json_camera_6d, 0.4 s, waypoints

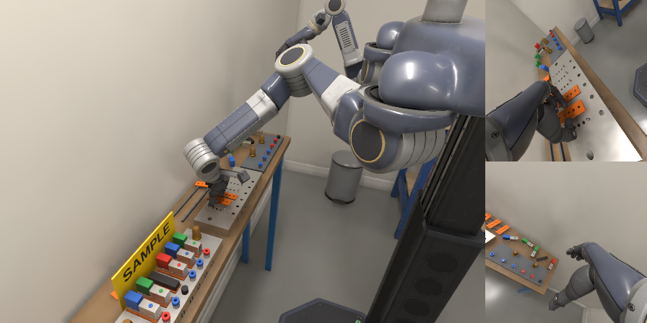R 188 -354 1073, -2 85 52, -93 -20 30, 96, tips 15 -12 123, 21 106 124, 4 106 125, -13 107 122, -28 104 102. L -73 114 872, -14 84 53, -32 47 -82, 14, tips 17 -22 106, 18 -57 108, 6 -44 64, -10 -42 58, -22 -41 52. Base. Camera 581, 2 -85 -52
{"right": {"position": [0.188, -0.354, 1.073], "rotation": [-0.361, 0.481, -0.799, -0.932, -0.201, 0.301], "gripper": 0.096, "thumb": [0.015, -0.012, 0.123], "index": [0.021, 0.106, 0.124], "middle": [0.004, 0.106, 0.125], "ring": [-0.013, 0.107, 0.122], "little": [-0.028, 0.104, 0.102]}, "left": {"position": [-0.073, 0.114, 0.872], "rotation": [0.935, 0.287, -0.207, -0.325, 0.467, -0.823], "gripper": 0.014, "thumb": [0.017, -0.022, 0.106], "index": [0.018, -0.057, 0.108], "middle": [0.006, -0.044, 0.064], "ring": [-0.010, -0.042, 0.058], "little": [-0.022, -0.041, 0.052]}, "base": [0.000, 0.000, 0.000]}

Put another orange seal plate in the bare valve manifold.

{"right": {"position": [0.188, -0.354, 1.073], "rotation": [-0.361, 0.482, -0.798, -0.932, -0.201, 0.301], "gripper": 0.096, "thumb": [0.015, -0.012, 0.123], "index": [0.021, 0.106, 0.124], "middle": [0.004, 0.106, 0.125], "ring": [-0.013, 0.107, 0.122], "little": [-0.028, 0.104, 0.102]}, "left": {"position": [-0.070, 0.111, 0.875], "rotation": [0.941, 0.277, -0.194, -0.309, 0.469, -0.828], "gripper": 0.010, "thumb": [0.016, -0.023, 0.105], "index": [0.020, -0.053, 0.106], "middle": [0.006, -0.044, 0.064], "ring": [-0.011, -0.042, 0.057], "little": [-0.021, -0.040, 0.053]}, "base": [0.000, 0.000, 0.000]}
